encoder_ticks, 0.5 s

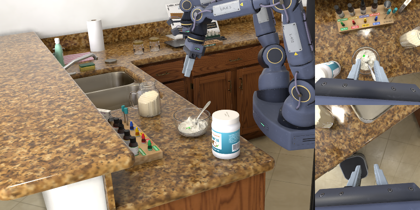R joints 5 9 -8 90 -19 77 1, 415 -369 238, 0 0 -100, -17 -99 0, 32. L joints -43 24 -12 90 -25 64 45, 479 46 262, 31 3 -95, 8 -100 0, 32. Torso joints 584. Base. Camera 650 1558 732, -3 -93 -37, -100 6 -7
2104,2149,1956,3077,1834,2919,2056,32,1555,2322,1910,3075,1759,2774,2558,32,584,0,0,2048

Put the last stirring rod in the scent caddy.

2104,2150,1956,3076,1835,2921,2055,72,1555,2323,1910,3072,1760,2777,2557,72,584,0,0,2048
